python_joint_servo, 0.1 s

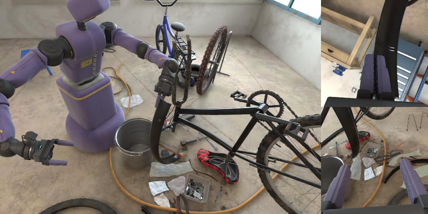R joints 76 81 -84 64 10 58 -117, 473 -370 590, 72 64 -26, 67 -75 0, 68. L joints 101 10 -57 37 -80 67 -32, 609 -17 655, 22 -75 -62, 79 51 -34, 3. Torso joints 6. Camera 941 -456 1158, -43 59 -68, 79 61 3
right.servo_j([1.329, 1.411, -1.475, 1.119, 0.172, 1.010, -2.038])
right.gripper.move(0.068)
left.servo_j([1.770, 0.167, -0.997, 0.650, -1.390, 1.168, -0.552])
left.gripper.move(0.003)
torso.move(0.006)

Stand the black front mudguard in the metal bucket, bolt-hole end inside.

right.servo_j([1.329, 1.411, -1.475, 1.119, 0.172, 1.009, -2.039])
left.servo_j([1.769, 0.169, -0.997, 0.653, -1.390, 1.167, -0.552])
left.gripper.move(0.000)
